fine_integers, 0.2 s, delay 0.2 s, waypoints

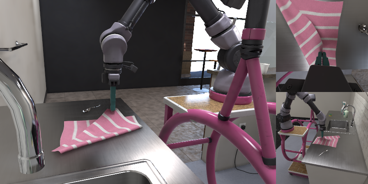R 282 435 79, 0 0 -100, 99 -13 0, 2. Camera -481 623 352, 90 -35 -26, -35 -94 4
28171,43517,7915,-23647,-20647,-37,199

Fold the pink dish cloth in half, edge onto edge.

31036,43509,11803,-26554,-16747,5,101
